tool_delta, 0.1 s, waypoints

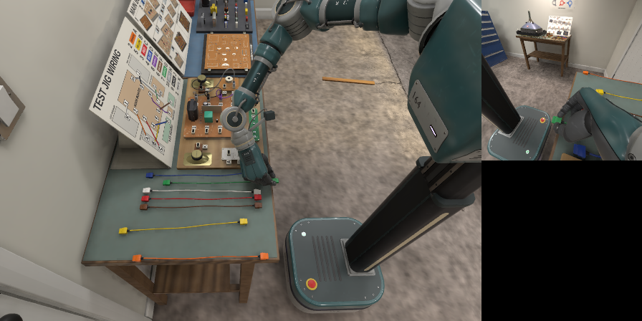R 109 750 454, 55 83 1, 2 0 -100, 3, tips 15 34 124, 16 59 126, 7 45 63, -10 42 56, -22 42 51. Base. Camera 1550, 1 82 57, 100 -1 0

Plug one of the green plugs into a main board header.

R504500506500496500497t502514496i502488496m500500500r500500500l501499501 B500500500
